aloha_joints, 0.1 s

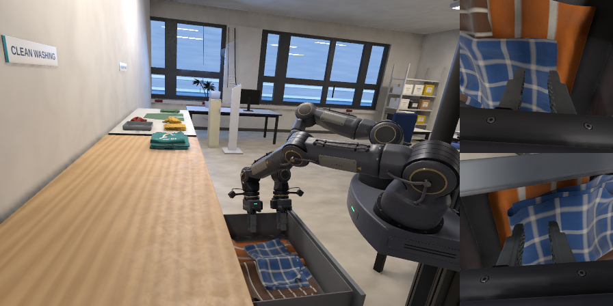R joints 21 75 18 97 -48 27 5, 402 -91 727, -17 34 -93, -45 81 38, 28. L joints -20 102 10 36 -43 75 -105, 519 -28 726, -18 33 -93, 45 -81 -37, 28. Torso joints 593. Base. Camera 366 911 1318, 27 -92 -28, -95 -30 7
[-0.343, 1.780, 0.172, 0.634, -0.751, 1.314, -1.830, 0.25, 0.359, 1.317, 0.316, 1.684, -0.846, 0.470, 0.089, 0.26, 0.593, 0.000, 0.000, 0.000]

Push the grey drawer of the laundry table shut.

[-0.371, 1.779, 0.184, 0.578, -0.738, 1.370, -1.847, 0.25, 0.393, 1.264, 0.348, 1.699, -0.824, 0.519, 0.052, 0.26, 0.593, 0.000, 0.000, 0.000]
